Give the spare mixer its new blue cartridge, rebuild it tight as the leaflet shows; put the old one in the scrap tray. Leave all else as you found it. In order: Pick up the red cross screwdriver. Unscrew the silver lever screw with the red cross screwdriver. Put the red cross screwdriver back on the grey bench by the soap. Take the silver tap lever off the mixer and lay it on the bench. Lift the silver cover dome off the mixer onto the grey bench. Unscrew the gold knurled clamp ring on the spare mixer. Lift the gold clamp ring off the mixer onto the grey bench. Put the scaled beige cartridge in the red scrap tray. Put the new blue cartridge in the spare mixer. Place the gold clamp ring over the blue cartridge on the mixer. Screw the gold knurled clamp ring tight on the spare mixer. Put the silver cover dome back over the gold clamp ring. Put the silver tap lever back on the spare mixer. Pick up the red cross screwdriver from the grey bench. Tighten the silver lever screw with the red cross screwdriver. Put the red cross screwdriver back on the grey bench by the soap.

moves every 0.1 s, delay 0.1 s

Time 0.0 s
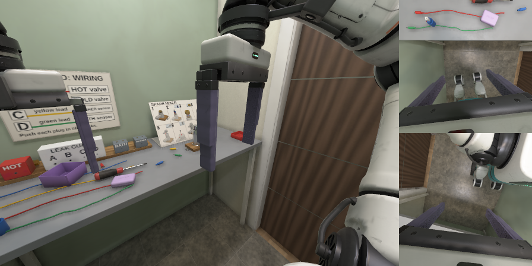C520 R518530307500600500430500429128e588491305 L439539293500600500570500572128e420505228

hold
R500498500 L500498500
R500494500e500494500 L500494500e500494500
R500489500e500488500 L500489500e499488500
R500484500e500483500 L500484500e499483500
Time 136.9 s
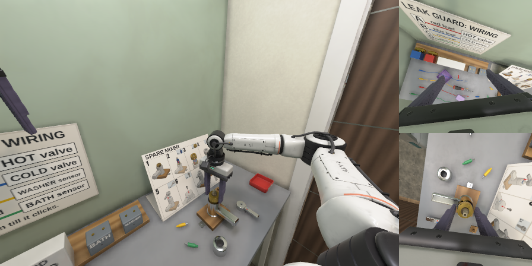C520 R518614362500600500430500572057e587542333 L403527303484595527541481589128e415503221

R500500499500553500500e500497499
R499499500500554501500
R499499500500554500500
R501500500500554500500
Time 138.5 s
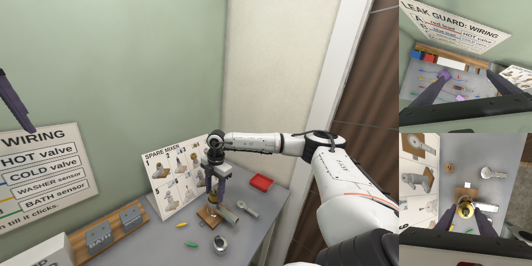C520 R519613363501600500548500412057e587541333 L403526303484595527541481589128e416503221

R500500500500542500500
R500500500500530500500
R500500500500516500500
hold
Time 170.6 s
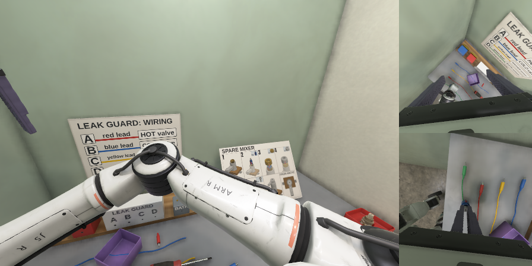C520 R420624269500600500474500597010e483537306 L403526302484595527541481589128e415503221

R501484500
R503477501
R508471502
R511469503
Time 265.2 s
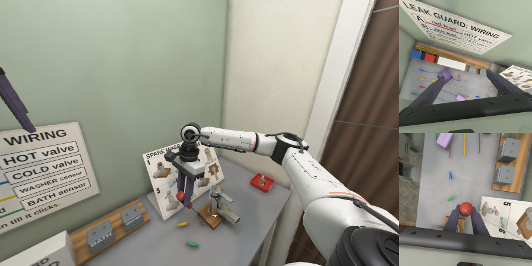C520 R489601347492600494432499574031e567544341 L403526303484595527541481589128e416502221

R517494515514501485500
R515495513513501486500
R511496510510500489500
R505497506507500492500
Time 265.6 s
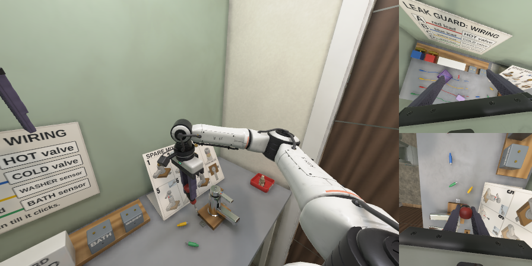C520 R494599352508599508433499574030e563542342 L403526303484595527541481589128e416502221

R501496501
R497494497503500496500
R493493493e487490501
R490492491e488486500
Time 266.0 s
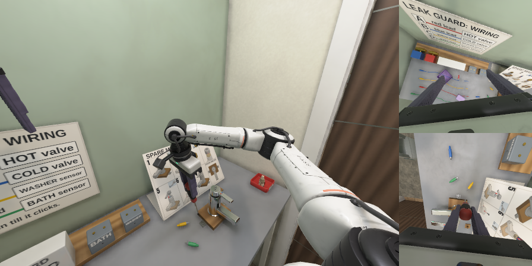C520 R494597352514598513433500574031e559541343 L403526303484595527541481589128e416502221

R491493492e492491500
R495495495
R498498498
hold
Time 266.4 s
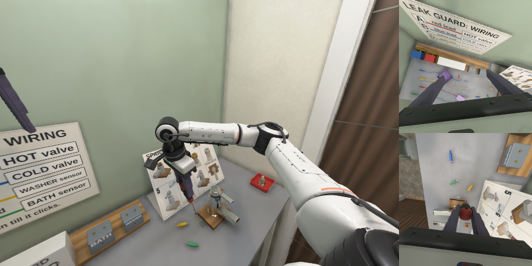C520 R491594349516598515433500574031e555537343 L403526303484595527541481589128e416502221

hold
hold
hold
R499495499
R499490499500499501500e501490498
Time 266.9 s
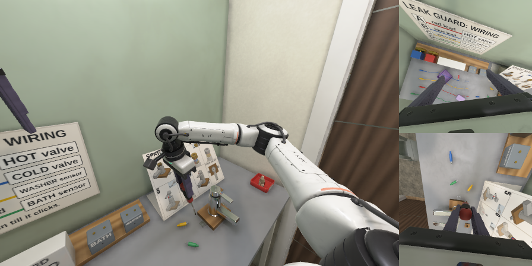C520 R491594349516598514433500574031e554537343 L403526303484595527541481589128e416503221

R500481500499496502500e505484497
R503473502498491502500e509482496
R506467504496481503500e516483495
R509465507494471503500e521489495
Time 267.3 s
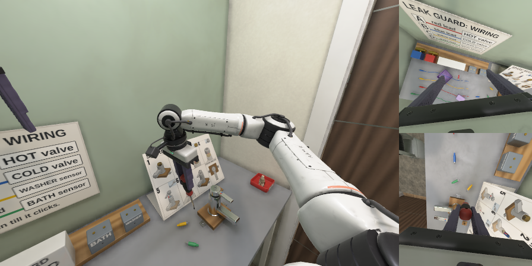C520 R491584349511598514425500566031e557531341 L403525303484595527541481589128e416502221

R513462509493461503500
R516462510492454503500
R519463510491452501500e515486492
R521466511492454499500e512475489
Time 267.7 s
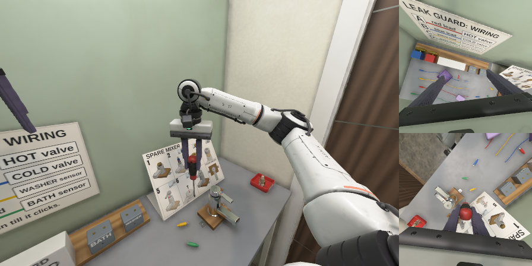C520 R497568353500600505400499509031e566528339 L403526303484595527541481589128e416502221

R525471511494460499500e512477489
R529480511496467498500e513483490
R532490511499475499500e517492491
R531497510500482499500e520501493
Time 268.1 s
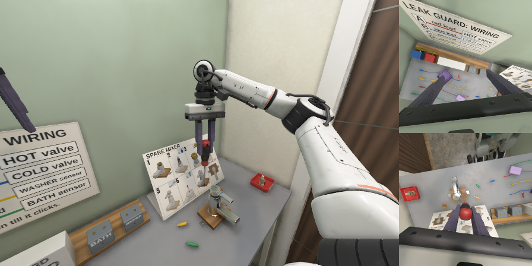C520 R509557358501600496411499454031e571519335 L403526303484595527541481589128e416502221

R525502508500488499500e516506496
R517505506500493499500
R508506503500497499500
R502504501500499500500
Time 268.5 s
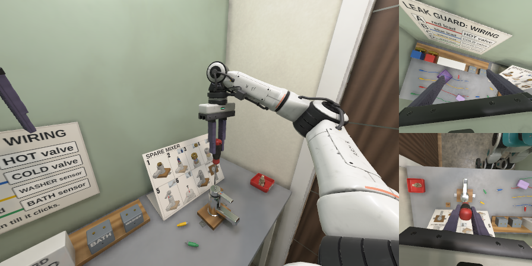C520 R519558361502600496420500441031e578521333 L403526303484595527541481589128e416502221

R501502501
hold
hold
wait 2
R499501500
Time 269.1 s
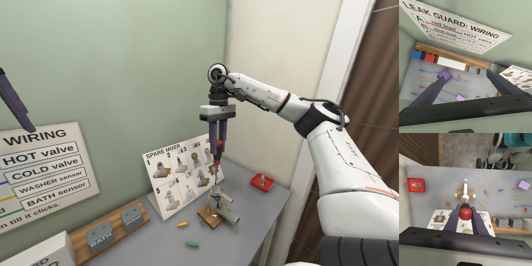C520 R520559362502600496420500440031e579522333 L403526303484595527541481589128e416502221

R500502500
R500503501
R500504501
R500505500500501500500
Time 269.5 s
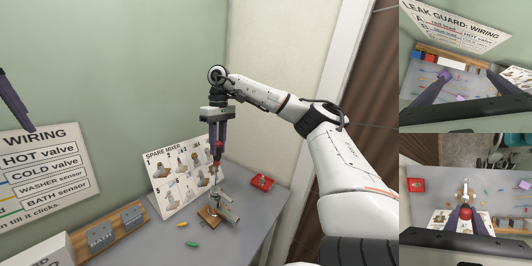C520 R520560362502600496420500440031e579522333 L403526303484595527541481589128e416502221

R500505500500504500500
R500503500500509500500
R500502501501514500500
R500501501501523500500
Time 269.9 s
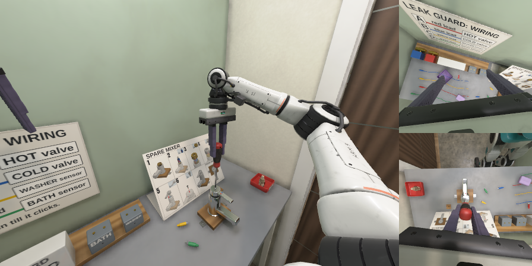C520 R520562362502600496413500451031e580523333 L403526303484595527541481589128e416502221

R500501501501533500500
R500501501501542500500e504499498
R500501501501548500500e505498497
R500501501501551500500e505499497
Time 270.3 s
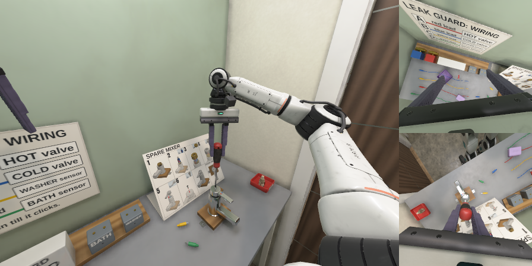C520 R519562362499600495400500501031e581523333 L403526303484595527541481589128e416503221

R500501501501553499500e504500498
R500501501501553499500e504500498
R500502501501553499500e504500498
R500501501500553499500e503500498
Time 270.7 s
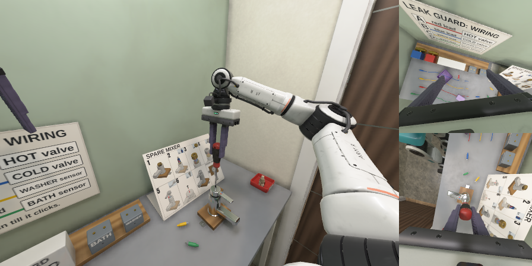C520 R519562362496600497432500573031e583523332 L403526303484595527541481589128e416502221

R500501502500553500500e503499498
R501501501500553499500e503499498
R500501501501553499500e502498498
R501501501500554499500e501498498
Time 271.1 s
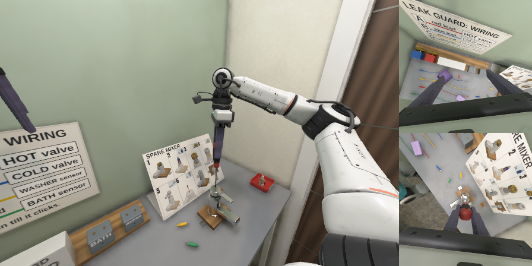C520 R519562363495600500507500600031e584522331 L403526303484595527541481589128e416502221

R501501501500554499500e500497499
R501501500500553499500e500497499
R501501500500553499500e500496499
R501501500500553499500e498495499
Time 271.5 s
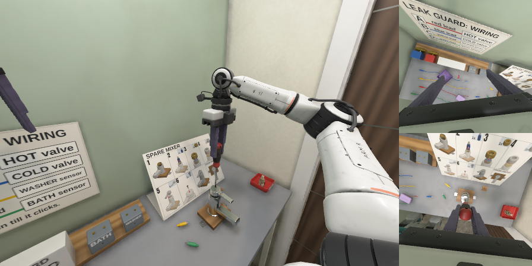C520 R519562363498600504584500554031e584521330 L403526303484595527541481589128e416502221

R501501500500553500500e498494499
R501501500500553500500e497495499
R501501500499553500500e496494499
R500501500499553500500
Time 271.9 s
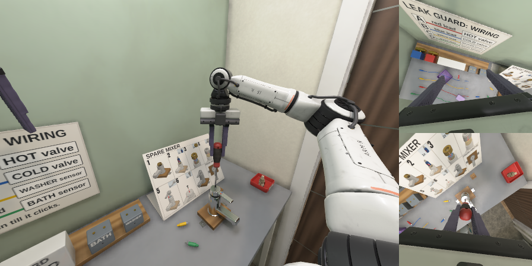C520 R519561363500600504599500486031e584519330 L403526303484595527541481589128e416502221

R500501500500552500500
R500501500500547500500e496501503
R500501500500541500500
R500501500500529500500
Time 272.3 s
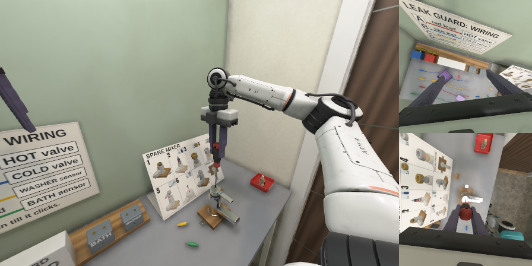C520 R520562363503600502562500422031e582518330 L403525303484595527541481589128e416502221

R500501500500518500500
R500501501500509500500
hold
hold
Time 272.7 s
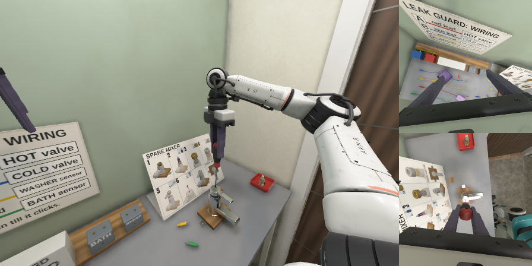C520 R520562363504600501542499409031e581517330 L403526303484595527541481589128e416502221

R500500500
R500499501500498500500
R500497501500494500500
R500495500501488500500
R500495500501477500500
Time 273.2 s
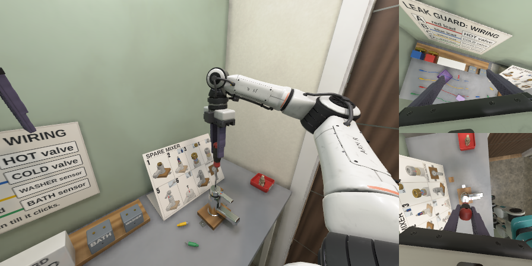C520 R520561363504600501547499412031e581517330 L403526303484595527541481589128e416502221

R500496500500466500500
R500498500499456500500e502502500
R499500500500450500500e503503500
R499500500500448501500e504505500
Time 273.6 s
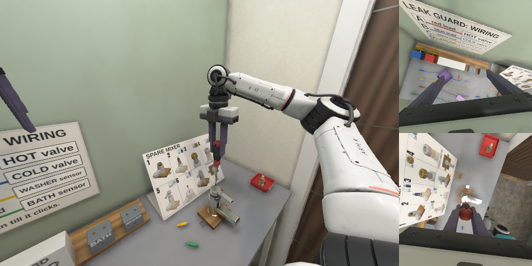C520 R520560363503600503588499452031e582518330 L403526303484595527541481589128e416502221

R499500500500447500500e503505500
R499500500500446500500e502505501
R500499500500446500500e502505501
R500499499500447500500e502504501
